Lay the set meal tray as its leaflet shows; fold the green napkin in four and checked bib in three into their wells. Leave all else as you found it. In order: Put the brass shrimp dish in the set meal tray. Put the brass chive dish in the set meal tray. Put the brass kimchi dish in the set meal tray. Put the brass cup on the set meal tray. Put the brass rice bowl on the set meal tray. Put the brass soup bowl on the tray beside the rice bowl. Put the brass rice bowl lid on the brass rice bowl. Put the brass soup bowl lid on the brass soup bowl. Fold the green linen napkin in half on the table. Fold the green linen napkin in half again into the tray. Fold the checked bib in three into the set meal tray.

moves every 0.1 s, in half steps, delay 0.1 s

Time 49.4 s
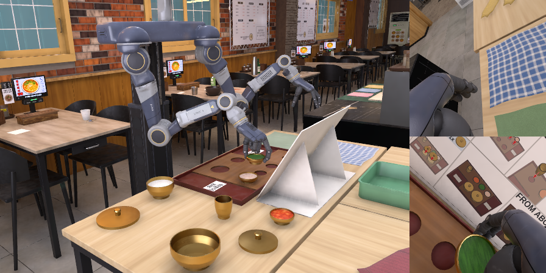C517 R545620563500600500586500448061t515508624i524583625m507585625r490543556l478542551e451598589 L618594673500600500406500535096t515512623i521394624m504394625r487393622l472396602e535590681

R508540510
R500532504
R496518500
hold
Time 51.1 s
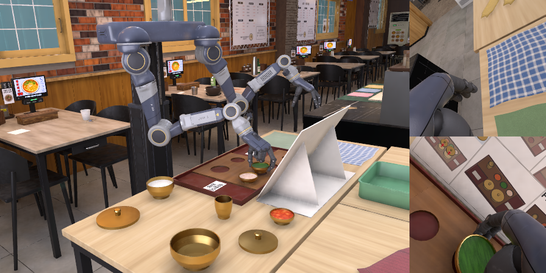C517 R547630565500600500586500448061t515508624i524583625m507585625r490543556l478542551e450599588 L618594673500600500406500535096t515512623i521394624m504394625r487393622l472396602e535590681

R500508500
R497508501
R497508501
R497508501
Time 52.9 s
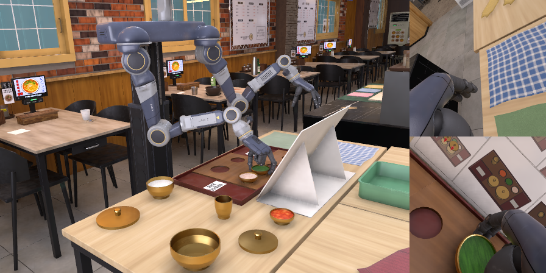C517 R548633566500600500586500448066t515505624i524585625m507587625r490543556l478542551e449599588 L618594672500600500406500535096t515512623i521394624m504394625r487393622l472396602e535590680

Rt500488500i500514500m500512500r500499502l500499501
Rm500511500r500498506l501498506
Rt500493500i500509500r500498504l500498504
Rr500498506l501498504
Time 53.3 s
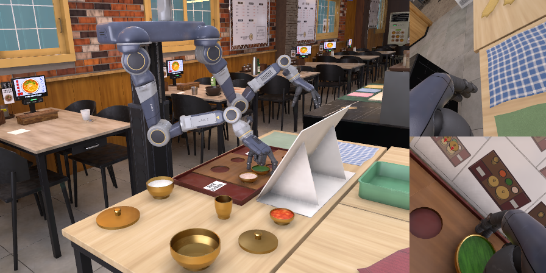C517 R548633566500600500586500449090t515494624i524599625m507598625r490541560l478540555e449599588 L618594673500600500406500535096t515512623i521394624m504394625r487393622l472396602e535590680

Rr500499505l500499504
Rl501500504
hold
Rr500500501
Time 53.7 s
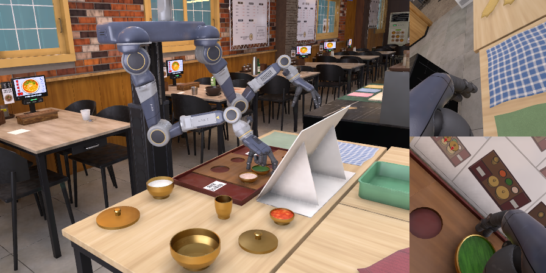C517 R548633566500600500586500449090t515494624i524599625m507599625r490540565l479539559e449599588 L618594673500600500406500535096t515512623i521394624m504394625r487393622l472396602e535590680

Rr500500501
R498494499
R498480499
R496462498
R492444494
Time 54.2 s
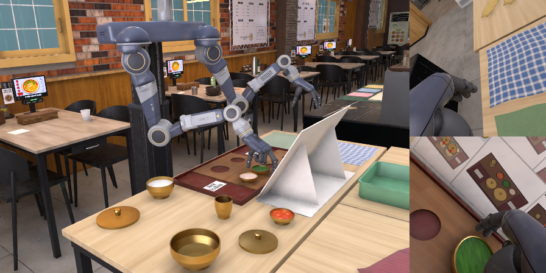C517 R547628565500600500586500449090t515494624i524599625m507599625r490540566l479539559e450599588 L618594672500600500406500535096t515512623i521394624m504394625r487393622l472396602e535590680

R485434484
R468442463
R451456444
R443466437
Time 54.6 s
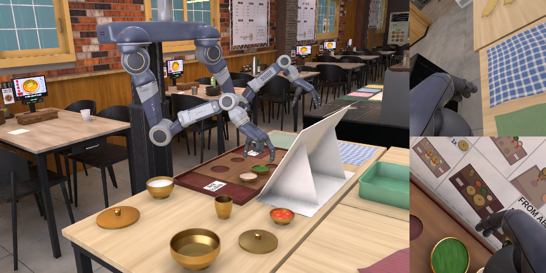C517 R541616558500600500586500449090t515494624i524599625m507599625r490540566l479539559e450599587 L618594673500600500406500535096t515512623i521394624m504394625r487393622l472396602e535590680

R445470433
R448480432500498500500
R448488430500496500500
R447496429500494500500
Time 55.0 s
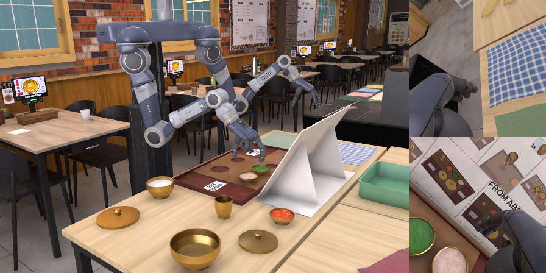C517 R530612543500600500587500450090t515494624i524599625m507599625r490540566l479539559e447600585 L618594672500600500406500535096t515512623i521394624m504394625r487393622l472396602e535590680

R446498425500494500500
R448500421500494500500
R451500420
R453500421500496500500
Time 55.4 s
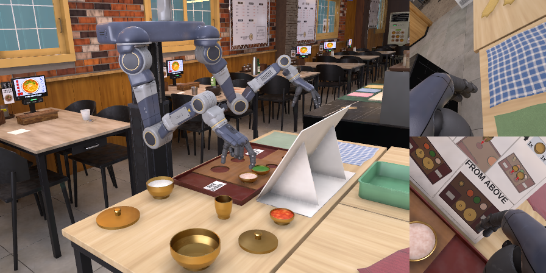C517 R519612526500600501589500454090t515494624i524599625m507599625r490540566l479539559e448599582 L618594672500600500406500535096t515512623i521394624m504394625r487393622l472396602e535590681

R460500420500494500500
R486502421e550484472
R514502421498498499500e564476466
R537502424
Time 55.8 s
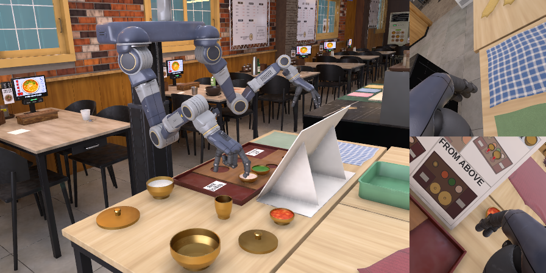C517 R516612509500600501590500457090t515494624i524599625m507599625r490540566l479539559e458596576 L618594672500600500406500535096t515512623i521394624m504394625r487393622l472396602e535590681

R548502425
R551502427
R552504429
R560506437
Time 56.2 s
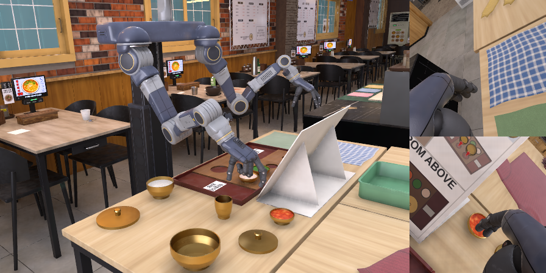C517 R528613492500600501590500457090t515494624i524599625m507599625r490540566l479539559e470588565 L618594672500600500406500535096t515512623i521394624m504394625r487393622l472396602e535590681

R567506445
R568508448
R568514452
R562534467
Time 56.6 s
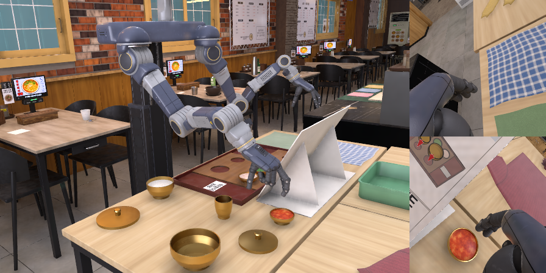C517 R543616481500600501590501457090t515494624i524599625m507599625r490540566l479539559e478577553 L618594672500600500406500535096t515512623i521394624m504394625r487393622l472396602e535590681

R549548480
R526534492
R507510499
hold
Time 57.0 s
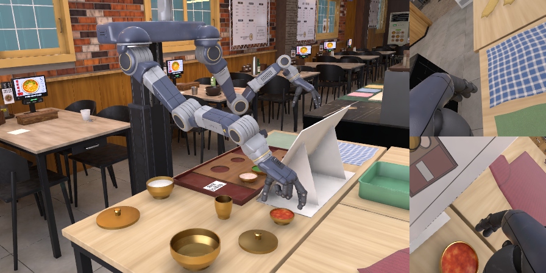C517 R550622478500600500590500457090t515494624i524599625m507599625r490540566l479539559e480572549 L618594672500600500406500535096t515512623i521394624m504394625r487393622l472396602e535590681

hold
R497500501500500500500
hold
R497508501
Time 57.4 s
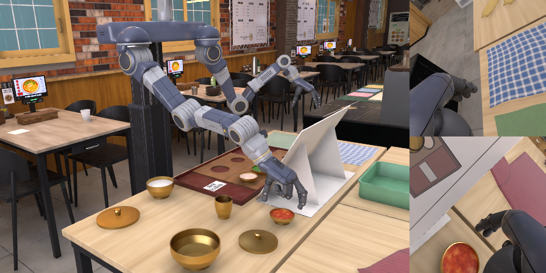C517 R550623478500600500590500457090t515494624i524599625m507599625r490540566l479539559e480572549 L618594673500600500406500535096t515512623i521394624m504394625r487393622l472396602e535590681

R498520504
R498530504
R497532501
R497530501
